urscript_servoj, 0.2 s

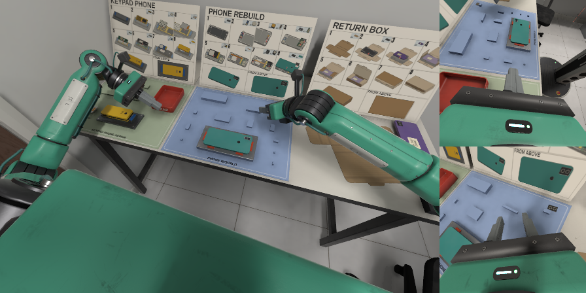R joints 65 28 -74 105 -137 54 37, 650 34 73, 55 53 -64, 67 -74 -3, 42. L joints 12 53 7 100 -71 97 -67, 502 394 98, 6 -82 -57, -100 -8 0, 0. Torso joints 555. Base. Camera 123 27 533, 54 20 -81, 34 -94 0
servoj([1.1278, 0.4904, -1.2957, 1.8242, -2.3921, 0.9510, 0.6464]) # right
rq_move(157) # right
servoj([0.2161, 0.9233, 0.1160, 1.7381, -1.2327, 1.6853, -1.1611]) # left
rq_move(255) # left
set_torso([0.555])
set_base([0.000, 0.000, 0.0000])

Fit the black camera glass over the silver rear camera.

servoj([1.1129, 0.4639, -1.2708, 1.7843, -2.4982, 1.0388, 0.7733]) # right
rq_move(254) # left
set_base([0.000, 0.000, -0.0001])
